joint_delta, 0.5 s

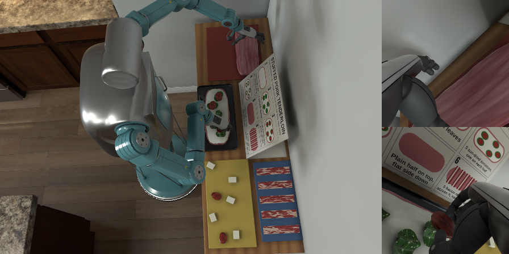R joints 37 18 -79 109 1 -106 98, 362 -60 931, 0 0 -100, 91 -40 0, 17, tips 17 25 107, 17 67 108, 6 45 63. L joints 78 48 -117 59 93 -17 12, 578 408 931, 0 0 -100, -100 10 0, 96, tips 15 32 111, 21 -125 112, 4 -125 113. Torso joints 452. Base. Camera 288 -636 2367, -4 39 -92, 99 -11 -9

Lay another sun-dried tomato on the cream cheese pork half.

R536373443344508615436485t500505498i501493498m500500500 L500500500500499500501500t499501499m500500500 B500500500
